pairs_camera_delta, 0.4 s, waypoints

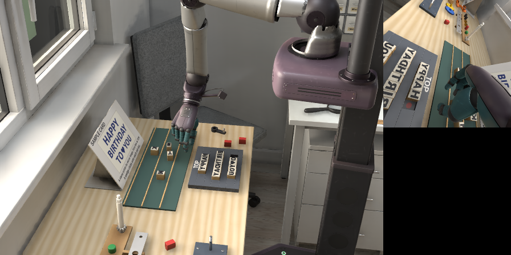R -9 60 1701, 0 86 51, -38 47 -79, 18, tips 14 24 124, 15 71 125, 6 43 74, -10 40 66, -21 39 60. Base. Camera 986, 0 -86 -51

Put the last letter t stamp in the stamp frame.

position x=-59 y=-1 z=+10 rotation rx=-0.2 ry=-22.8 rz=-13.6 thumb thumb_x=+0 thumb_y=+0 thumb_z=+0 index index_x=+0 index_y=+0 index_z=+0 middle middle_x=+0 middle_y=+1 middle_z=+0 ring ring_x=+0 ring_y=+0 ring_z=+0 little little_x=+0 little_y=+0 little_z=+0 | base forward=+0 left=+0 turn_left=+0.0
